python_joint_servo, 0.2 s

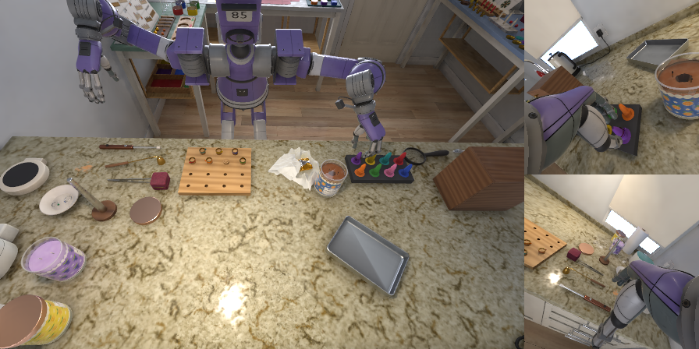R joints 110 119 -36 121 109 -86 18, 297 -437 207, 0 0 -100, 99 -12 0, 96, tips 15 -12 123, 21 106 124, 4 106 125, -13 107 122. L joints 106 83 -52 118 63 -95 65, 478 413 88, 0 0 -100, -81 -59 0, 33, tips 15 -23 125, 24 -70 126, 6 -71 125, -10 -42 59. Torso joints 331. Base. Camera 1003 16 694, -57 6 -82, 5 100 4
right.servo_j([1.924, 2.078, -0.627, 2.113, 1.899, -1.506, 0.314])
right.gripper.move(0.096)
right.move_thumb(0.015, -0.012, 0.123)
right.move_index(0.021, 0.106, 0.124)
right.move_middle(0.004, 0.106, 0.125)
right.move_ring(-0.013, 0.107, 0.122)
left.servo_j([1.850, 1.441, -0.914, 2.059, 1.097, -1.659, 1.126])
left.gripper.move(0.033)
left.move_thumb(0.015, -0.023, 0.125)
left.move_index(0.024, -0.070, 0.126)
left.move_middle(0.006, -0.071, 0.125)
left.move_ring(-0.010, -0.042, 0.059)
torso.move(0.331)
base.move(0.000, 0.000, 0.000)

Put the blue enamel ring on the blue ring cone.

right.servo_j([1.923, 2.077, -0.623, 2.111, 1.900, -1.509, 0.314])
left.servo_j([1.933, 1.400, -0.921, 2.115, 1.159, -1.702, 1.091])
left.gripper.move(0.040)
left.move_thumb(0.015, -0.019, 0.125)
left.move_index(0.024, -0.074, 0.126)
left.move_middle(0.006, -0.074, 0.125)
left.move_ring(-0.010, -0.041, 0.063)
torso.move(0.329)
